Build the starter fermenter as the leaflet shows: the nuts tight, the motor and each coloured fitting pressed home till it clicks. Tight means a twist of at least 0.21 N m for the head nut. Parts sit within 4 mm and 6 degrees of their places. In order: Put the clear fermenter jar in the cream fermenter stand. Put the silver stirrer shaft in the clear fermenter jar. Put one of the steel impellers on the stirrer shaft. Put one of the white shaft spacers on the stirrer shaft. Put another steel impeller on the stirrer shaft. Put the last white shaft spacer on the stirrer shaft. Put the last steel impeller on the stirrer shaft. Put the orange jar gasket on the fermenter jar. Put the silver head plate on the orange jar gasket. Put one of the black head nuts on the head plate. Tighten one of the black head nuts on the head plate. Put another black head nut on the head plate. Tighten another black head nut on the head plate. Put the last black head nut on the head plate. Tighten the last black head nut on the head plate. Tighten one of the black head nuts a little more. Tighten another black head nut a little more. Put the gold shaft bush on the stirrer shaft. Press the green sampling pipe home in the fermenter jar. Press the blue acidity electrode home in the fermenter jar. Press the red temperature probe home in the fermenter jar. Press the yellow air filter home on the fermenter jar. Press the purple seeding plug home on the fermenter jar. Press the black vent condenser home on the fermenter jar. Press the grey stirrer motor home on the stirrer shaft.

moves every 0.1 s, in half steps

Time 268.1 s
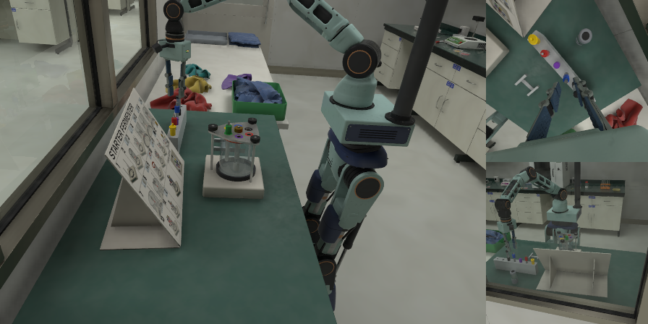C530 R447612569500600500408500539033e530514569

R503540502
R502548501
R502542501
R501532498
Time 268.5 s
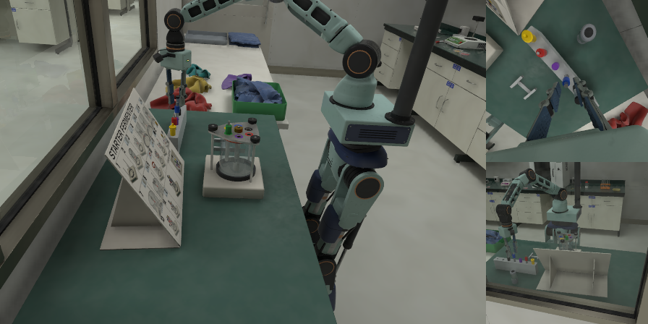C530 R447621570500600500408500539033e529517570

R501522498
R501512498
hold
hold
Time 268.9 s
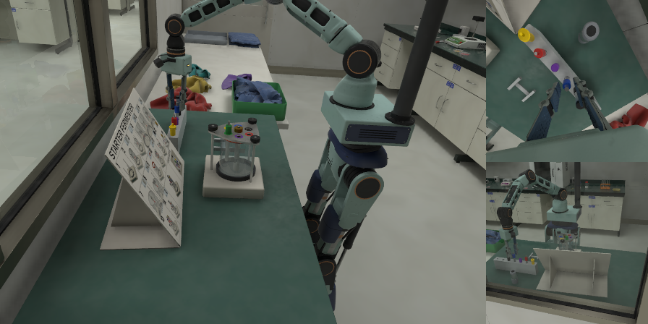C530 R447624569500600500408500539033e528518570

R500500500500500500467
hold
R500500500
hold
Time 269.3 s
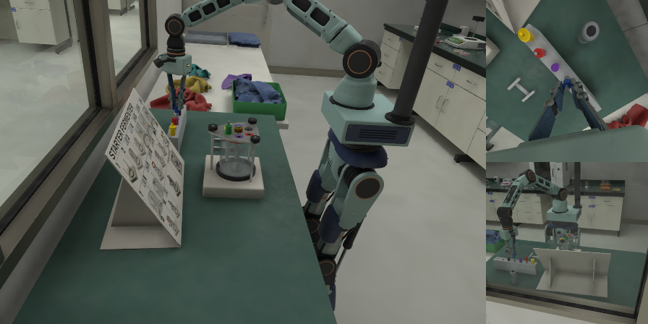C530 R447624569500600500408500539018e528518570

hold
hold
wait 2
R501474498
R501450498
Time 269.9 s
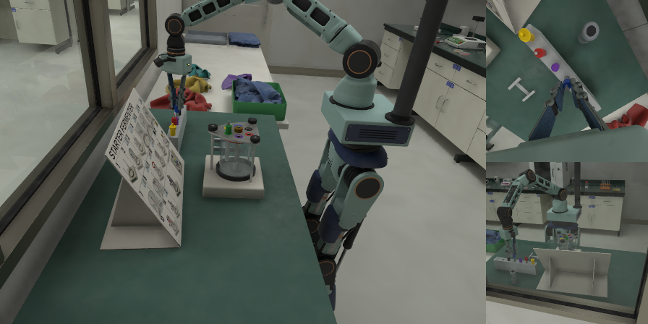C530 R447622569500600500408500539018e529517570

R502438501
R500438503
R500438503
R504436498
